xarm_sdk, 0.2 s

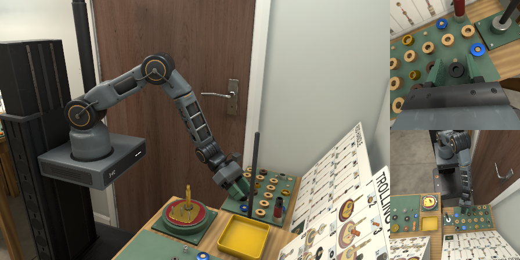R 633 61 27, 78 -28 -56, -34 -94 0, 44. Base. Camera 761 -742 567, -33 87 -37, 93 36 1
arm.set_servo_cartesian([632.5, 61.1, 26.6, -179.8, -56.0, -19.8])
arm.set_gripper_position(400)
base.move(0.0, 0.0, 0.0)

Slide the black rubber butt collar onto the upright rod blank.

arm.set_servo_cartesian([632.7, 61.1, 26.1, -179.9, -55.9, -19.7])
arm.set_gripper_position(38)
base.move(0.2, 0.0, 0.0)
